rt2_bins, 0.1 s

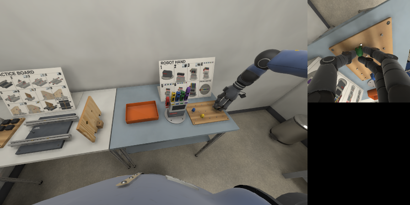R 646 -406 36, -6 28 -96, -96 24 13, 9, tips 0 -17 176, 15 19 178, -15 8 177. Base. Camera 133 0 614, 66 7 -75, 9 -100 -1

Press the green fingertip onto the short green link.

0 128 128 128 128 128 128 255 128 128 128 128 128 128 128 128 128 128 128 128
